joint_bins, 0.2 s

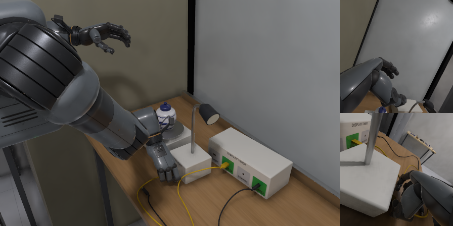R joints 37 -9 -75 45 24 -98 169, 447 14 12, 9 2 -100, -15 -99 -4, 11, tips 17 27 108, 26 65 109, 6 44 75, -13 40 66. L joints -52 64 12 138 4 13 110, 413 243 436, 34 -86 -37, -93 -24 -29, 57, tips 17 -10 124, 27 -83 125, 6 -84 125, -16 -84 121. Torso joints 826. Base. Camera 13 -675 766, 46 72 -52, 83 -55 -2

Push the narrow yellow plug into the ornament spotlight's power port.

133 125 120 119 138 134 130 30 128 128 128 128 128 128 128 128 128 128 128 128 128 129 128 128 128 128 128 152 128 128 128 128 128 128 128 128 128 128 128 128 127 128 128 128
